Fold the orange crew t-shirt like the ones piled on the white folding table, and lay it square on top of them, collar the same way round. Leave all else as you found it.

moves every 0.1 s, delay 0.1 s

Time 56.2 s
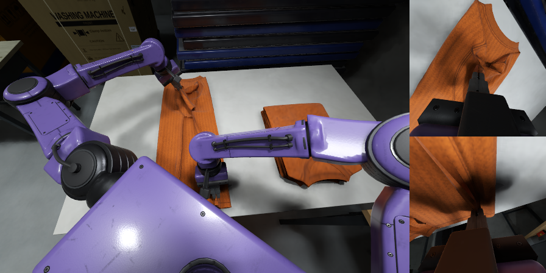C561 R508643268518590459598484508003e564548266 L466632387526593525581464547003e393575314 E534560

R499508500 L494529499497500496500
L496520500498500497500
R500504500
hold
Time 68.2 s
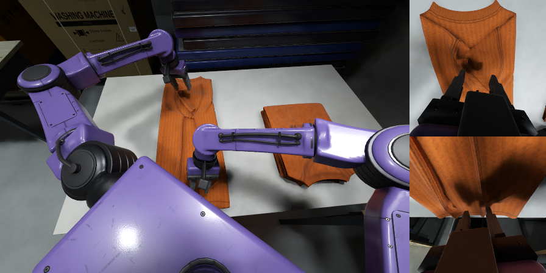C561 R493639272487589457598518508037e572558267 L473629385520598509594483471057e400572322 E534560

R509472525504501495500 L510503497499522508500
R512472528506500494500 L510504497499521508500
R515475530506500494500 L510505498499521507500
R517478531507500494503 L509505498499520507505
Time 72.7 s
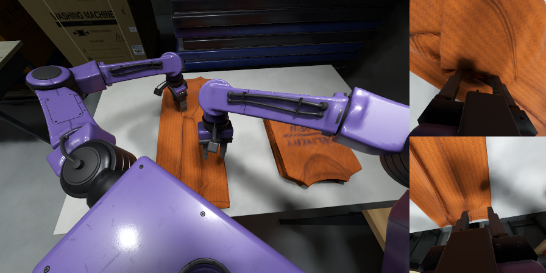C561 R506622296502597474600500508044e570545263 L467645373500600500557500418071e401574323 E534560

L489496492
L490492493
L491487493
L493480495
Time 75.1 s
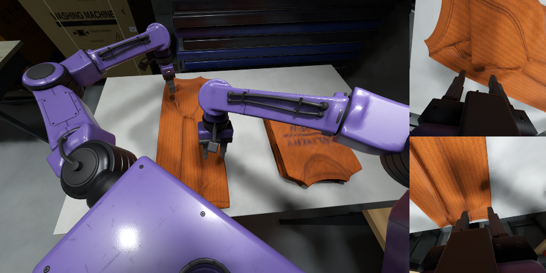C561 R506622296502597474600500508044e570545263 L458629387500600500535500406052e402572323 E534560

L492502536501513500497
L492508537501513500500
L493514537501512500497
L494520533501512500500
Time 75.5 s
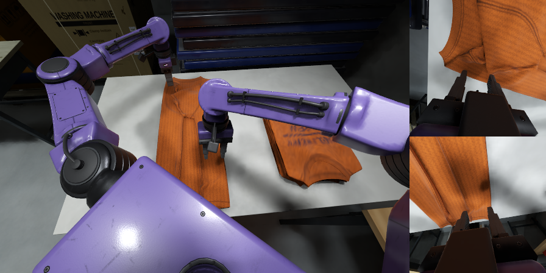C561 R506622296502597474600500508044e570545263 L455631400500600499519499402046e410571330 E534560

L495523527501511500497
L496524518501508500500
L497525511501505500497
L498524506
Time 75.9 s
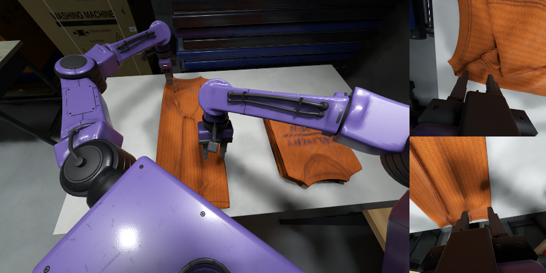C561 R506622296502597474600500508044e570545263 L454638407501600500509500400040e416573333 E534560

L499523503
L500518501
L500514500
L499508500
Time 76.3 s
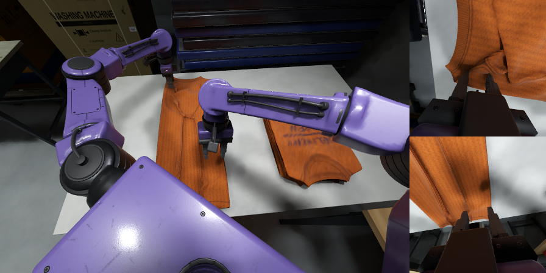C561 R506622296502597474600500508044e570545263 L454645408501600500508500400040e417574334 E534560

L498505499
L496502499
L494501499
L492500499
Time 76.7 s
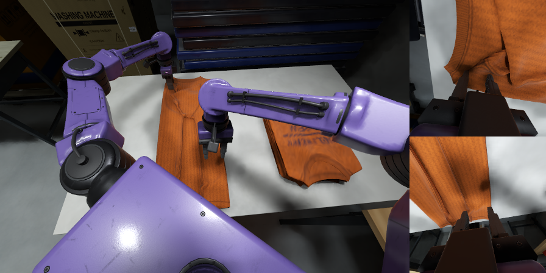C561 R506622296502597474600500508044e570545263 L453646408501600500508500400040e417575334 E534560

L490500499
L489500499
L489500499
L490499499
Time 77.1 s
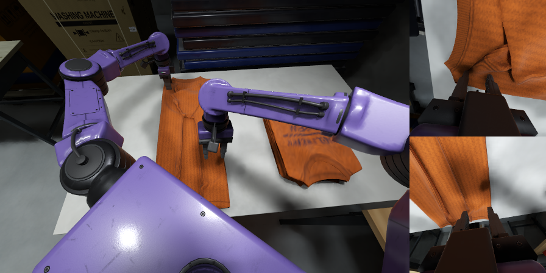C561 R506622296502597474600500508044e570545263 L450646408501600500508500400040e415575333 E534560

L491499499
L493499499
hold
hold
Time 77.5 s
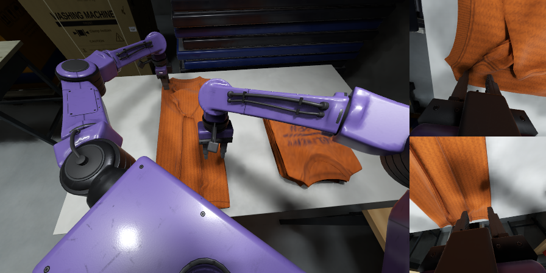C561 R506622296502597474600500508044e570545263 L447646407501600500508500400040e414575332 E534560

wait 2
R504500496500502500500 L500497500
R508501492499504500500 L500494500
R513502488498506500500 L501487499
R516502486498507501500e519497492 L501480497
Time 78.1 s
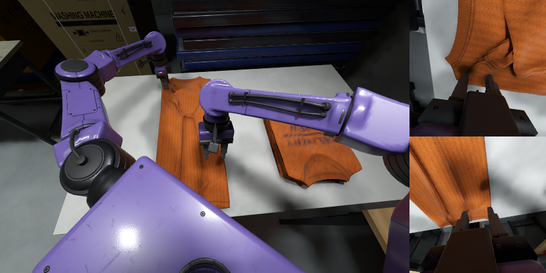C561 R507622295501597474600500506044e571544263 L447646407501600500508500400040e414575332 E534560

R518503484498508501500e522498491 L502471493
R519503482498509501500e524498489 L503467488e488496492
R520503480497510501500e525497487 L506471482499498501500
R521503479497511501500e525496486 L507479476499496502505
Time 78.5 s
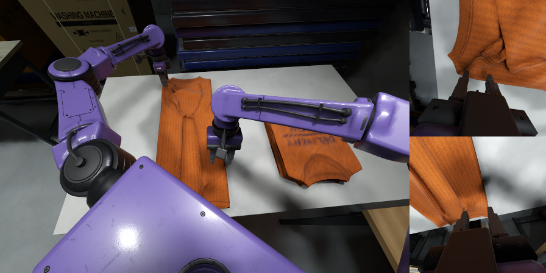C561 R512623290498596472600501497044e579543259 L447637405501600500508500400040e410573329 E534560

R523503478497512501500e526496484 L509485471498494503500
R524504477496512500500e527496482 L511488466498493503500
R525504476496512500500e528497480 L512489461497492504497
R525504476496512501504 L514488458497492504500
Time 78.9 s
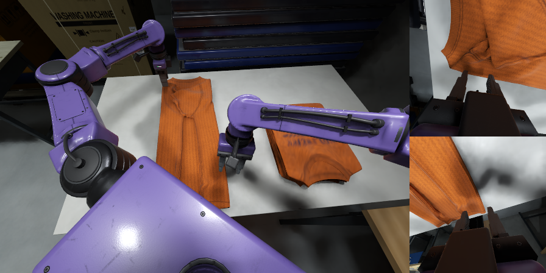C561 R520624283493595469599502484044e588542253 L450632396498600499514499401045e405572326 E534560

R525504476497513501500 L516488455497491504500
R526504476497513501497 L518488452497490504500
R526504476497513501500 L519488449497490505500
R525504477496512501500e525500474 L521488447496489505500
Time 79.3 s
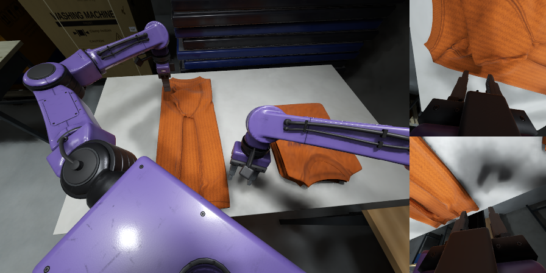C561 R528626275488594467595502470045e597541245 L455628382494600497524498403042e401572322 E534560

R524504478496512500500e524502475 L522489445496489505500
R523504479496511500500 L523490444496488505505
R522503479497511500500 L524492443496488506500
R521503480497510501500 L524493442495487506500
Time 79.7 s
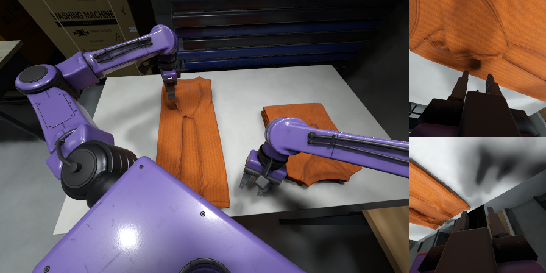C561 R535627269483592466590501457045e604541237 L462624365489599493536497407047e399572321 E534560

R519502481497510501500 L526495441495487506497
R518502483497509500500 L527496441495487506500
R516502485498508500500e513503478 L529498441496488505507
R514502488498507500504 L529499441496488505500
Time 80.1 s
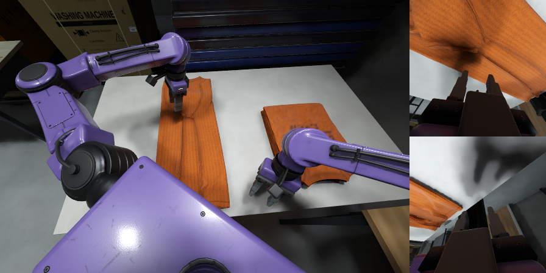C561 R541628263478591465586501449045e608541231 L469623349485598487548496412044e401571322 E534560

R510501492 L531501441496488505500e521494516
R506501496499502500497 L532501441496488505500
L533502443496488505500
L532503444496488505504
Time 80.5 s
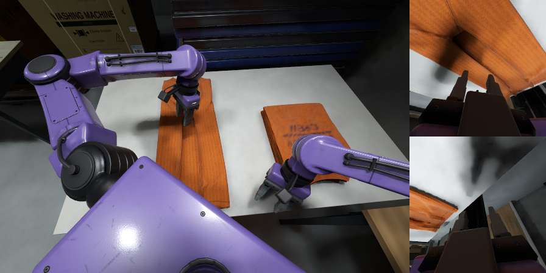C561 R545628260476591465583500444046e611542226 L480623329481596481560497420044e408568328 E534560

L531504446496488505500
L531504447496488505500
L531504449496489504500e539493518
L530505452496490504500
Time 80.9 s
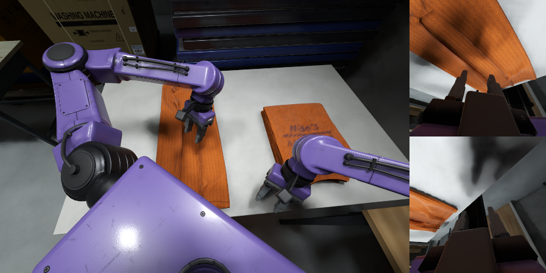C561 R545628260476591465583500444046e611542226 L490624312478594476570498428048e420564334 E534560

L530505455496490503500
L529506458497490503503
L528506461497491503500
L526507464497492503496e540499508
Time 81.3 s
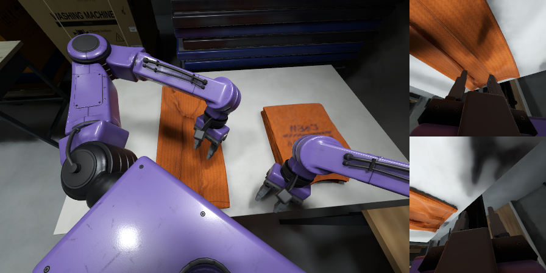C561 R545629260476591465583500444046e611542226 L499626298477593470577499436051e434562338 E534560

L523507467497493503500e537502506
L520507472498493502500e531502504
L514505480e523503502
Le512501501
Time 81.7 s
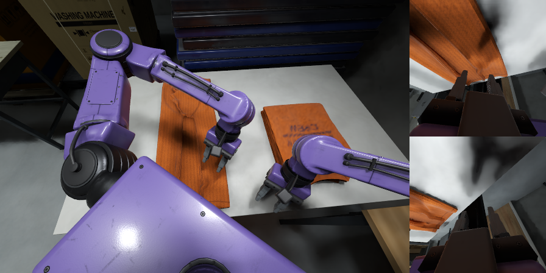C561 R545628260476591465583500444046e611542226 L505627289476591467581501441047e443562340 E534560

L504501495499499500500
L501500499
hold
hold
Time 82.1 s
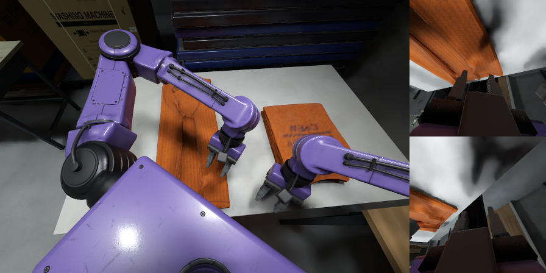C561 R545628260476591465583500444046e611542226 L507628286476591466582501443047e446562340 E534560

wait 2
B500500502
B500500511
B500500525
R499500500 B500500539
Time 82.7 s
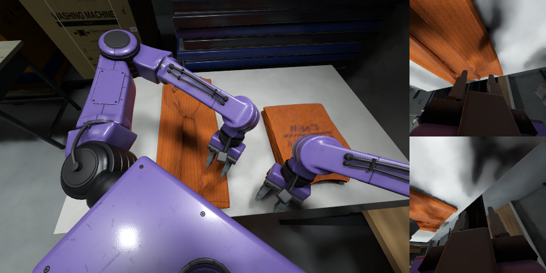C561 R544628260476591465583500444046e611542227 L507628286476591466583500444047e444562340 E534560

B500500551
B500500561
L499500500 B500500570
R499499500 B500500577
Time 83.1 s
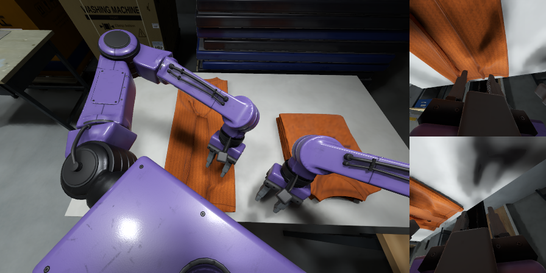C561 R544628260476591465583500444046e611542229 L507628286476591465583500444047e443562339 E534560

B500500581
B500500583
B500500582
R500500500 B500500579
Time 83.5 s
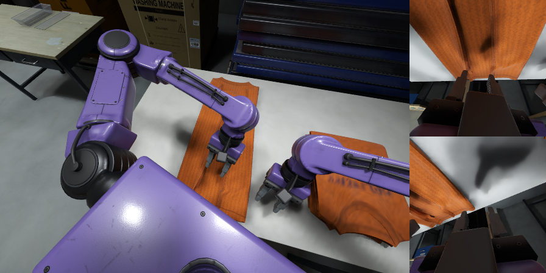C561 R544628260476591465583500444046e611542226 L507628286476591465583500444047e446562340 E534560

B500500574
B500500566
B500500557
B500500545
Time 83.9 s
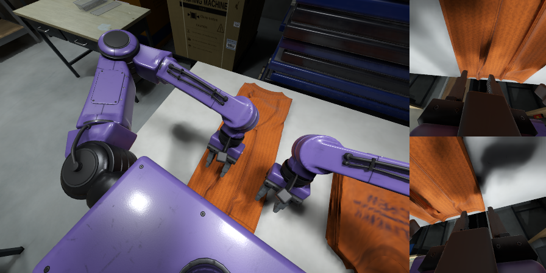C561 R544628260476591465583500444046e611542226 L507628286476591465583500444047e446562340 E534560

B500500533
R501500499 B500500520
hold
L501500500
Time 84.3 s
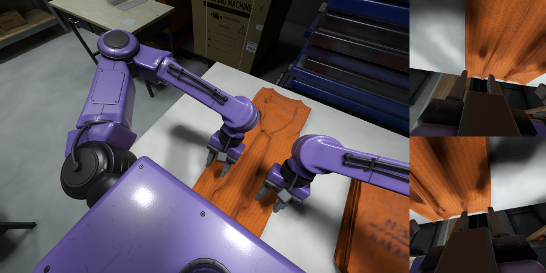C561 R544628260476591465583500444046e611542226 L507628286476591465583500444047e446562340 E534560

hold
L501500500
hold
hold
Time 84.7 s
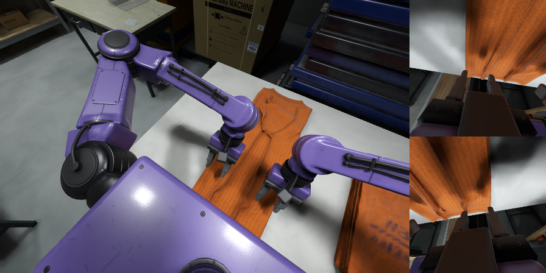C561 R544628260476591465583500444046e611542226 L507628286476591465583500444047e446562340 E534560

E495500
E474500
E442500
E409500
E390500
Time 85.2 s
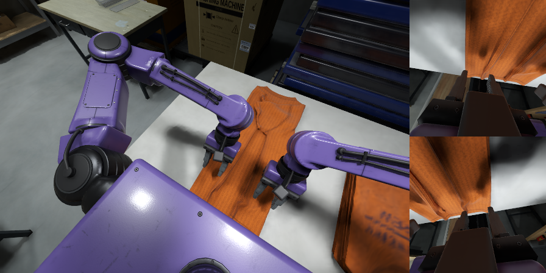C561 R540628266481591463589500454046e611542240 L500628287480591463589500454047e433562333 E527560

E391500
E413500
hold
hold
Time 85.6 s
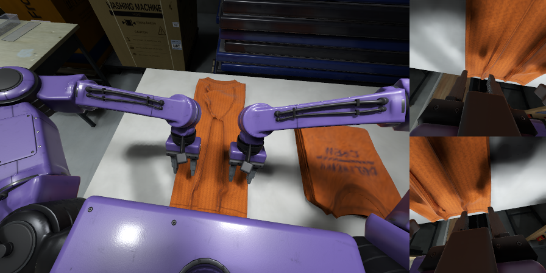C561 R522628280498591458600500495046e597542285 L477628283497591458600500494047e396562298 E503560

hold
hold
hold
hold
hold
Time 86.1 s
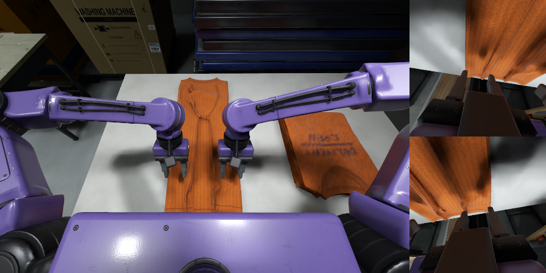C561 R519628281500591458600500500046e594542290 L474628282500591458600500500047e393562292 E500560

R499507500 L498508498
R499515500 L497517497
R499524499 L496527496
R499530498 L497531496e498519502
R500532498 L499533497
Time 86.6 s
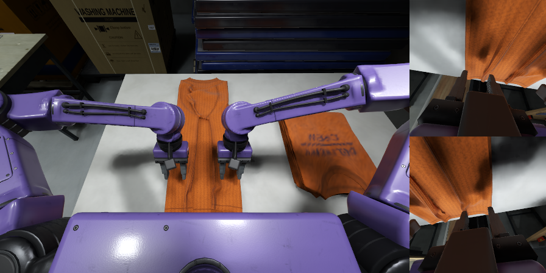C561 R519632281500591458600500500046e593543292 L473632281499591458600500500047e393564292 E500560

R500531498e495518511 L500532497
R501528499 L500528498
R500523499 L500523499
R500517500 L500517500
